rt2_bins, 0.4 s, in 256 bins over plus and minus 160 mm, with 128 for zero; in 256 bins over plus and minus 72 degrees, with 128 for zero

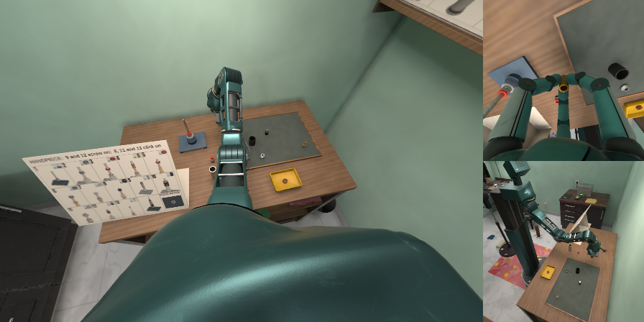R 645 -138 944, 0 0 -100, -87 -50 0, 10, tips 0 -12 152, 12 7 152, -13 7 152. Base. Camera 98 -24 1493, 48 -19 -86, -36 -93 0

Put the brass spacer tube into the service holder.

0 136 187 174 129 128 129 255 128 128 128 128 128 128 128 128 128 128 128 128
